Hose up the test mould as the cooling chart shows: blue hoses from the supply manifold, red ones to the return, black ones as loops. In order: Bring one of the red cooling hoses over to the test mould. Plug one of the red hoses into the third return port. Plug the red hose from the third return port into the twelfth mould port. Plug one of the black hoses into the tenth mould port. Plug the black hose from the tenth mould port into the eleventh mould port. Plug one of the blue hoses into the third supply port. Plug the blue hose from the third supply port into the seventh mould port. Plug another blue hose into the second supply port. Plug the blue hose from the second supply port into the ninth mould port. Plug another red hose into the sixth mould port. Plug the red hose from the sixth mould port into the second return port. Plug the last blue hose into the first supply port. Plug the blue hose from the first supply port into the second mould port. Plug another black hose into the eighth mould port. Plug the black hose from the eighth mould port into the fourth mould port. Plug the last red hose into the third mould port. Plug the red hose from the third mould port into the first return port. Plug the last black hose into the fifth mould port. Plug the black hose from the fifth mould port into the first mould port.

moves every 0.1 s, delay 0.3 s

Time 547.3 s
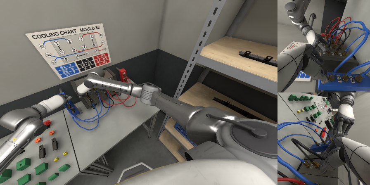C547 R398631361474589539416499445000t518539623i519560624m507548567r489546560e511595330 L373625340468567567428529437007t517466622i518432624m507453580r489457571e359609208

Rt503523489
Rt503523489
Rt503523489
R499498503t503523489
R500498502t503523489
R501498501t503523489
R502499500t503523490
R503499499t503523490
R504499498t503523489
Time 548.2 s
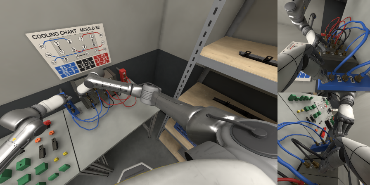C547 R398631361474589539416499446000t518539623i519560624m507548567r489546560e512595330 L373625340468567567428529437007t517466622i518432624m507453580r489457571e359609207

R504499497t503523489
R504499496t502522490i504480488
Rt503523489i505479486
Rt503523489i505478486
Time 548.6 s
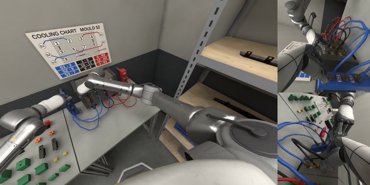C547 R399631360474588539416499446000t518540623i519561624m507548567r489546560e513596330 L374625339468567567428529437007t517466622i518432624m507453580r489457571e359609207

Rt503523489
Rt503523489
Rt503523489
Rt503523489
Rt503523489
Rt503523489
